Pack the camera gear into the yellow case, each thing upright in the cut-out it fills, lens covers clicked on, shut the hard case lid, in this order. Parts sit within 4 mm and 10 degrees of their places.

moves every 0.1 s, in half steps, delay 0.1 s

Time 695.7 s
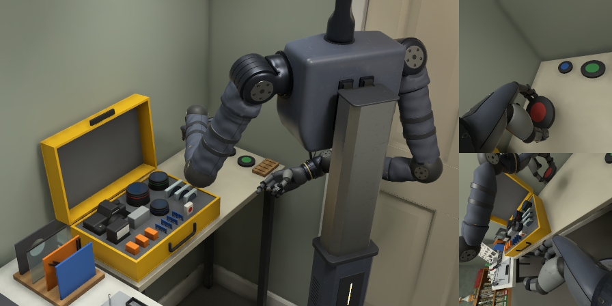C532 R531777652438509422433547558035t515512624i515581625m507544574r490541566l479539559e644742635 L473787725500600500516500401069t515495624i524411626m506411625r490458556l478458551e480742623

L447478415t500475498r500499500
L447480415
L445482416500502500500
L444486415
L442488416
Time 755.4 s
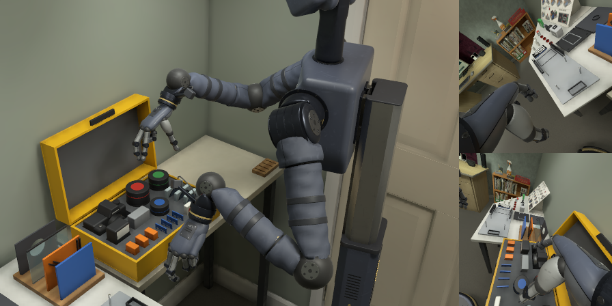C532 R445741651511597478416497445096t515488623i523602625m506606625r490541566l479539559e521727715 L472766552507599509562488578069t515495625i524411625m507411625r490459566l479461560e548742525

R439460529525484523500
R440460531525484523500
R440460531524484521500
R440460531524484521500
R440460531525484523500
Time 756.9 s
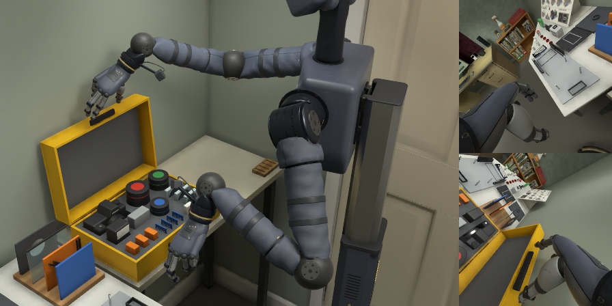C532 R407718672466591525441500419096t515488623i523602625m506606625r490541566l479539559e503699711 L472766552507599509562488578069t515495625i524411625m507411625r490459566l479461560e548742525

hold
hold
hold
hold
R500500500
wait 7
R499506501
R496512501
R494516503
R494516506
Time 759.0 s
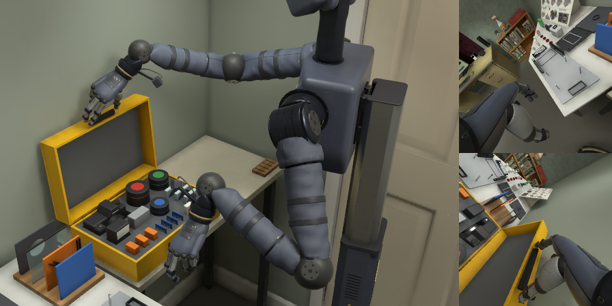C532 R404724673466591525441500419096t515488623i523602625m506606625r490541566l479539559e504701710 L472766552507599509562488578069t515495625i524411625m507411625r490459566l479461560e548742525

R499504501
hold
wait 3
Ri500504499
hold
hold
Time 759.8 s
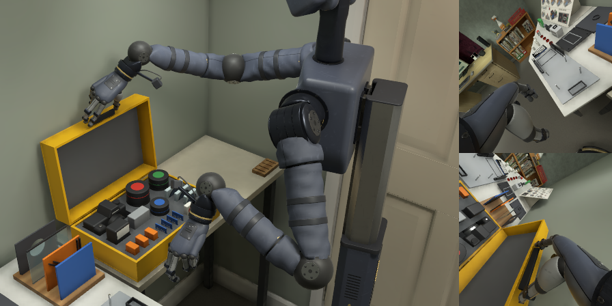C532 R404725673466591525441500419096t515488623i524605624m506606625r490541566l479539559e504702710 L472766552507599509562488578069t515495625i524411625m507411625r490459566l479461560e548742525

hold
hold
hold
R500500500i500499500
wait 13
Rt500508501i500492501m500494500
hold
R501500499t500503501m500494500
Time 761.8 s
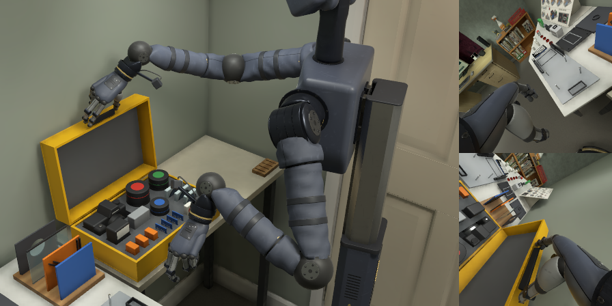C532 R404725673466591525441500419096t515489623i523603625m506605625r490541566l479539559e504702710 L472766552507599509562488578069t515495625i524411625m507411625r490459566l479461560e548742525

Rt500506501i500496501m500499500
Rt501512503i500494502m500497501r500500499l500501499
R504498499t501518503i499492502m501495501r500500497l500500497
R513498490501500501500t501518503i499491502m501493501l501500497
R523498480504500504500r500500497l501501497
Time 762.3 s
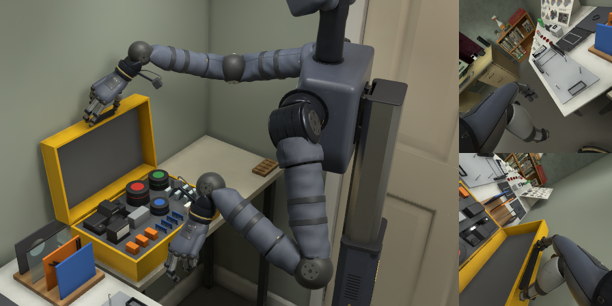C532 R405725673466591525441500419094t514492624i524600625m506602625r490541564l479539558e504702710 L472766552507599509562488578069t515495625i524411625m507411625r490459566l479461560e548742525

R537498469506500509500m501492500r500500497l501501497
R551500458508500511500t503516503i498495501
R568506447511500514500r500500497l500500498
R581512437514500517500
R587522434515500518500i498497500r500501497l500500498
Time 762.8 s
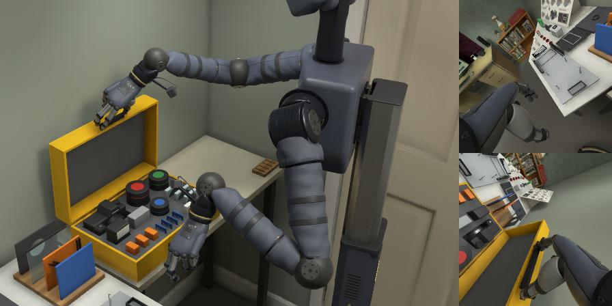C532 R418725664456584532441500419091t514493624i524596626m505602625r490540559l479540554e510711715 L472766552507599509562488578069t515495625i524411625m507411625r490459566l479461560e548742525

R585530433514500520500e525542503
R582540435513500518500
R581548437514500517500t502516502r499501499l500501499
R577556438515500518500
R572562442514500520500t500515502i499496501m501493501
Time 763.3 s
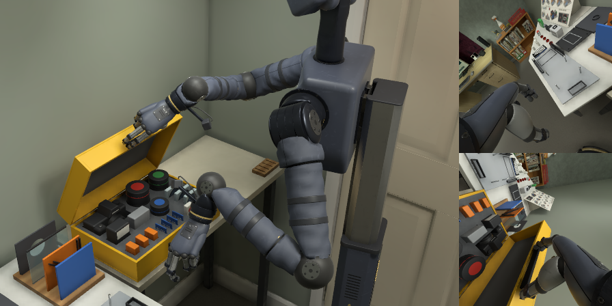C532 R437732650444572541441500419090t515493624i524596626m505601625r490541557l479540552e516721715 L472766552507599509562488578069t515495625i524411625m507411625r490459566l479461560e548742525

R567568445514500520500r500501499l500501499
R562574449514500520500
R560582452515500518500e533548470
R554588455515500518500
R545592461514500520500
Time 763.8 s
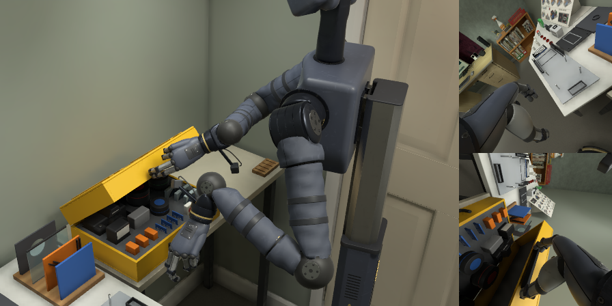C532 R457752636431552551441500420087t515494624i524594626m505597626r490543556l478542551e526737706 L473766552507599509562488578069t515495625i524411625m507411625r490459566l479461560e548742525

R541594465514500520500
R533592470514498517500t500513502m502499500e530534468
R524588476514498517500i499498500e523526469
R517578480511498514500t500512502i499499500e520520472
R511568486510498513500e517516472
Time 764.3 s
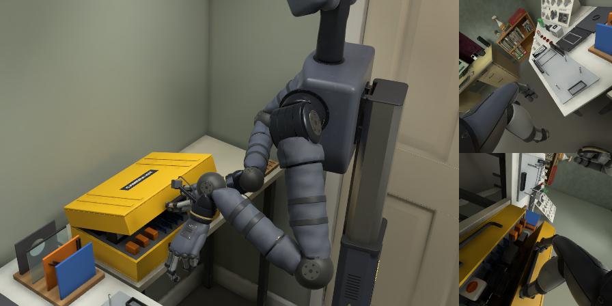C532 R467775628424533556441500420086t516494624i524594626m505597626r490543556l478542551e535746697 L473766552507599509562488578069t515495625i524411625m507411625r490459566l479461560e547742525

R507554490507500510500t499511502m501500500e513512476
R503544492506500509500
R500534494504498507500t499510501i499499500
R499526496503498506500
R497520494501500504500t499511502
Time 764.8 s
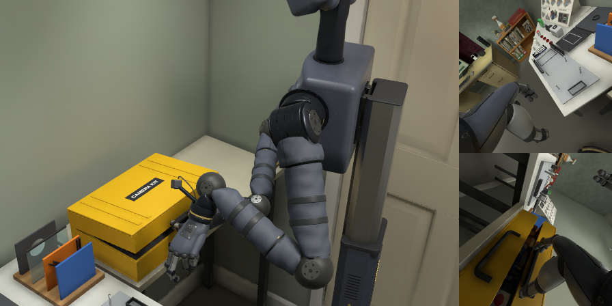C532 R469787627422524558441500419086t517495624i525594626m505597626r490543556l478542551e538749692 L472766552507599509562488578069t515495625i524411625m507411625r490459566l479461560e548742525

R497516494503500503500
R496512496503498503500t499509502i499500500m501500500
R496510496l500500501
R496508496500500503500t498511501i499499500
R496506496t498512501m501499500
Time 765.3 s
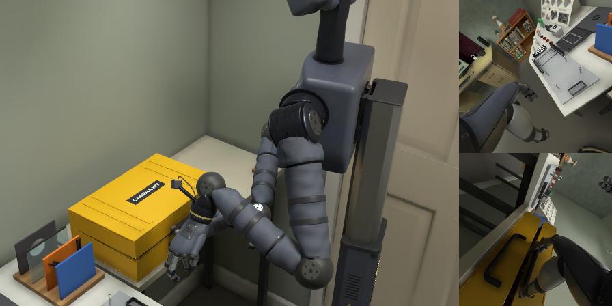C532 R470791626421521558441500420087t517494625i525594626m505597625r490543556l478542551e539750690 L472766552507599509562488578069t515495625i524411625m507411625r490459566l479461560e548742525

R497506497501498501500l501500500
R496506496501498501500t499510502m501500500
R496506496t499508501i498500500m501501500
R496504496501500501500t498506501i498501500m501502500r500500501
R496504496r500500502l500499501
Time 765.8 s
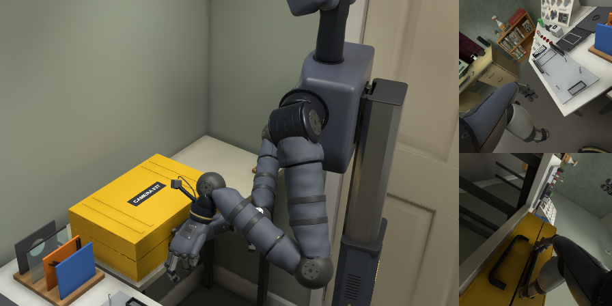C532 R470793626421519558441500420086t517494624i525594626m505597625r490543556l478542551e539750689 L472766552507599509562488578069t515495625i524411625m507411625r490459566l479461560e548742525

R496502496t498505501i499501500r500499502l500499502
R496500496r500499502
Rl501500502
Rt499507502
Rl501500500
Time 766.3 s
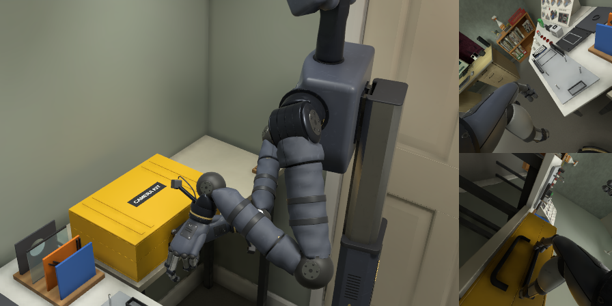C532 R470794626421518558441500420087t516493624i525595626m505597625r490542559l479541554e539750689 L472766552507599509562488578069t515495625i524411625m507411625r490459566l479461560e548742525

hold
Rt499505501i499503500m501503501r500500501l501499501
R497500497t499499500i499508499m501507500r500500502l501498503
R499498496t499495499i499509499m501509500r500497504l501498503
Rt499495498m502509499r500497504l500498503
R499500496t499495498i498507498m502506499r500499503l500500502
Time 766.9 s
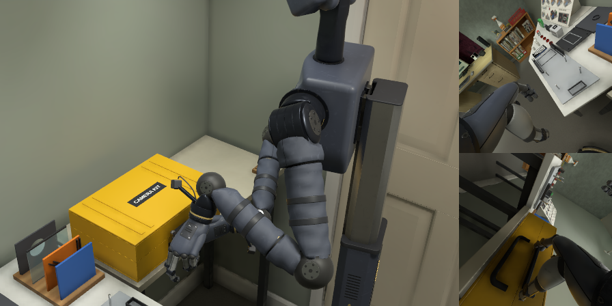C532 R470794626421519558441500419096t516490624i525603625m506605626r490539563l479538557e539750688 L472766552507599509562488578069t515495625i524411625m507411625r490459566l479461560e548742525

R503500497t500498500m501502500
R509500494m500499500r500501501l500500501
R516498490i501500500r500501501l500500501
R526494483t500501500r500501502l500500501
R534486475e507506487
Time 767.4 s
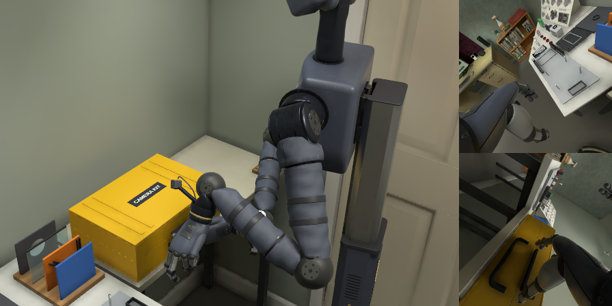C532 R473794623421518558441500419096t516487623i524607624m507606625r490540565l479538559e541751687 L472766552507599509562488578069t515495625i524411625m507411625r490459566l479461560e548742525

R543472469i500499500e514508489
R545456466e531516489
R540450472e531514492
R531452480
R517466489
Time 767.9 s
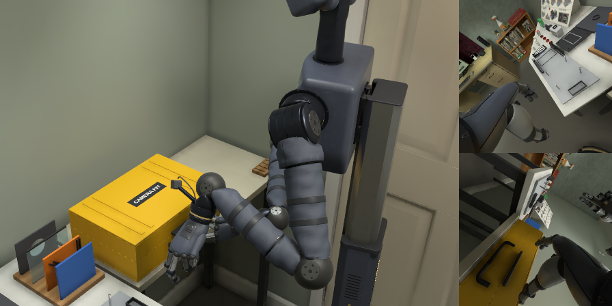C532 R483783616421519558441500419096t515488623i524606624m507606625r490540566l479539559e546754684 L472766552507599509562488578069t515495625i524411625m507411625r490459566l479461560e547742525

R507480493
hold
hold
hold
hold
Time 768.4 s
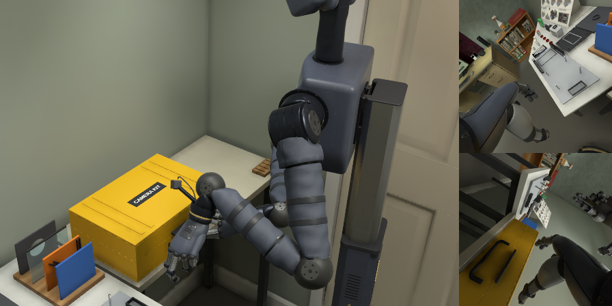C532 R484780615421518558441500419096t515488623i524606624m507606625r490540566l479539559e546754684 L472766552507599509562488578069t515495625i524411625m507411625r490459566l479461560e548742525

hold
hold
hold
hold
hold
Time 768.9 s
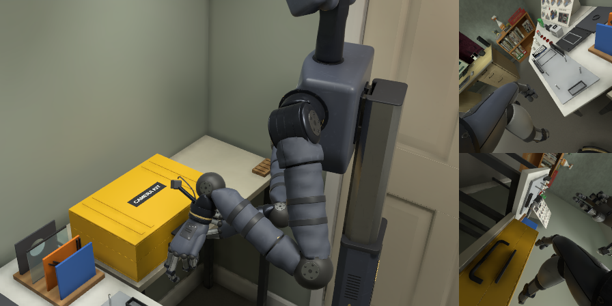C532 R484780615421518558441500419096t515488623i524606624m507606625r490540566l479539559e546754684 L472766552507599509562488578069t515495625i524411625m507411625r490459566l479461560e548742525

done
